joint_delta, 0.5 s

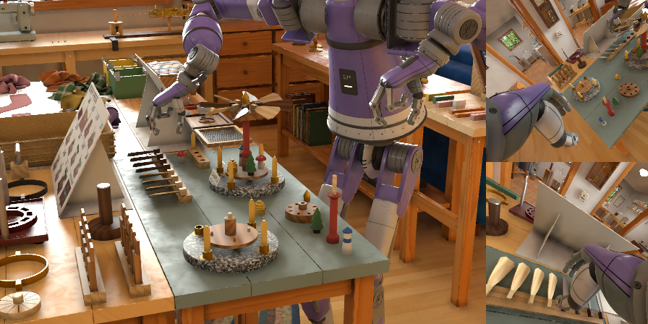R joints 73 94 -86 135 28 -71 106, 340 -406 168, 2 0 -100, 70 -71 1, 47, tips 15 16 124, 24 78 126, 6 78 125, -10 40 66. L joints 106 99 -81 124 108 -60 -24, 360 326 327, 0 0 -100, -70 71 0, 44, tips 15 -17 124, 23 -76 125, 6 -76 126, -10 -40 66. Torso joints 481. Base. Camera 1581 1000 701, -70 -63 -32, -67 75 -2

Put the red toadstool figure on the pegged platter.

R505666340499430584651499t500500500m500499500r500500499 L501500501501499499501501t500500500i500500500r500500499
